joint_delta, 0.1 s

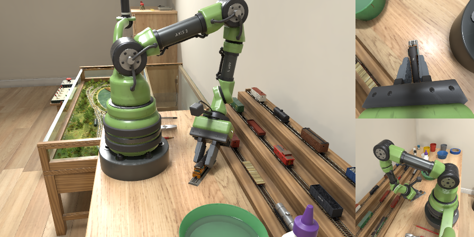R joints -6 64 124 -67 43 -1, 166 -71 23, -39 -54 -74, -81 59 0, 19. Camera 2 -683 416, 15 90 -41, 99 -16 0

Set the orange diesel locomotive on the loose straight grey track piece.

R500505497498499503517
